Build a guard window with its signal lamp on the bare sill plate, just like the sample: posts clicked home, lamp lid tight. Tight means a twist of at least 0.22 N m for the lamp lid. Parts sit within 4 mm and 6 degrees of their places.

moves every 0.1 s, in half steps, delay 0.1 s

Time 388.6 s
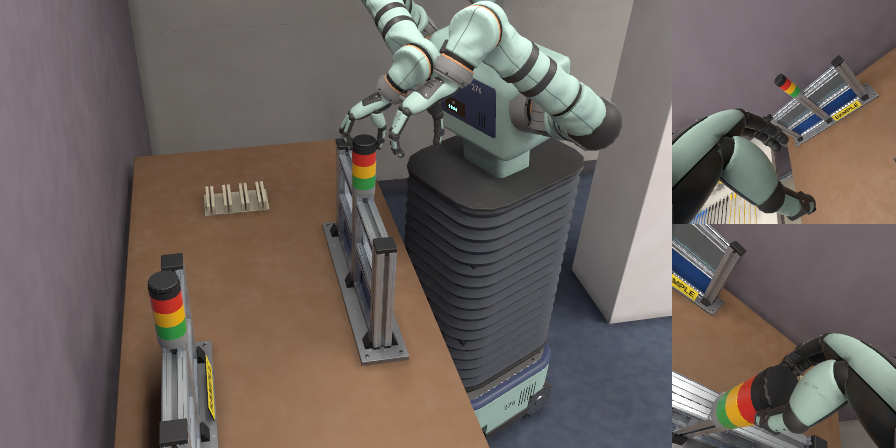C536 R515692588501600500400501506042t512511605i518565605m503565606e521630657 L535653519505600496588498547059t510496604i518424605m504425605e612654540

R503496503500498500500t501506500i500496500m500498500
Rt500499500i500501500m500501500
R500498504500498500500t500498500i500501500m500501500
R500498504500492500500t500498500i500501500m500502500
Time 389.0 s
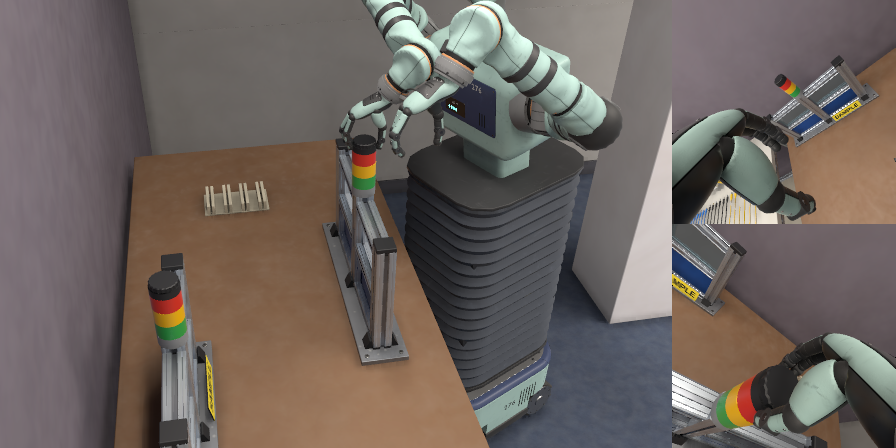C536 R515692588501600500400501505046t512509605i518567605m503567606e520630658 L535653519505600496588498547059t510496604i518424605m504425605e612654540

R500498504500470500500t500498500i500502500m500502500e464512513
R500498504500446500500t500495500i500505500m500507500
R500498504501420498500i500507500m500507500
R501498503501400498500i500505500
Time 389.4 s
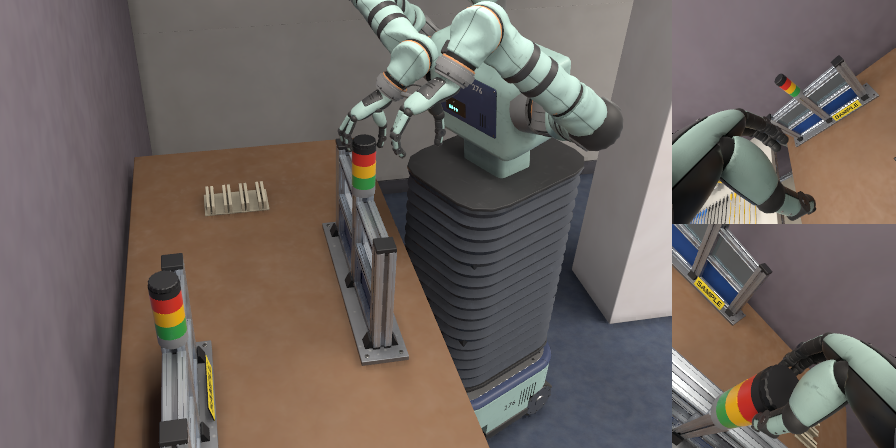C536 R515693588500600501403501475052t512506605i518570605m503571606e513632661 L535653518505600496588498547059t510496604i518424605m504425605e612654540

R503496503498394499500t500499500m500502500
R502496505498392499500
R500498504500392500500
R501498503501392498500
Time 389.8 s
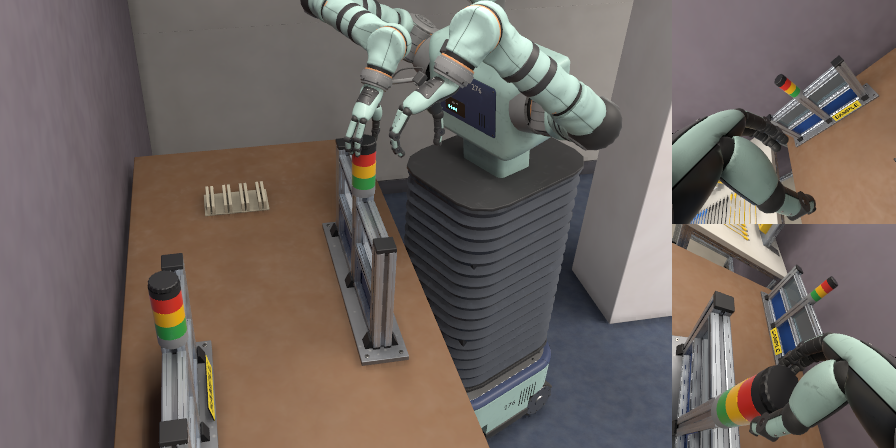C536 R516692588499600502462501408058t512504605i518574605m503575606e488650675 L535653519505600496588498547059t510496604i518424605m504425605e612654540

R501498503499392497500
R500498504499392497500e468596497
R500498504501394498500
R501498503501396498500
